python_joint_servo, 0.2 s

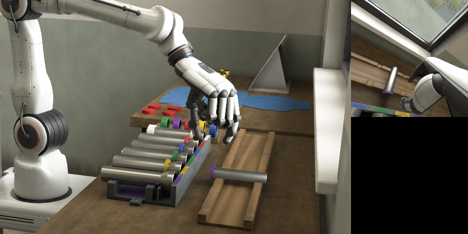R joints 10 -16 116 -17 48 -6, 548 -76 131, 2 -2 -100, 97 -24 3, 34, tips 22 28 177, 21 106 178, 9 62 105, -14 57 94, -31 55 84. Torso joints 342. Camera 750 -1450 495, -20 95 -23, 97 22 5
arm.servo_j([0.172, -0.276, 2.032, -0.300, 0.832, -0.104])
arm.gripper.move(0.034)
arm.move_thumb(0.022, 0.028, 0.177)
arm.move_index(0.021, 0.106, 0.178)
arm.move_middle(0.009, 0.062, 0.105)
arm.move_ring(-0.014, 0.057, 0.094)
arm.move_little(-0.031, 0.055, 0.084)
torso.move(0.342)

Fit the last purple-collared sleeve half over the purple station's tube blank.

arm.servo_j([0.223, -0.250, 2.014, -0.093, 0.817, -0.405])
arm.gripper.move(0.035)
arm.move_ring(-0.014, 0.058, 0.093)
arm.move_little(-0.030, 0.056, 0.084)
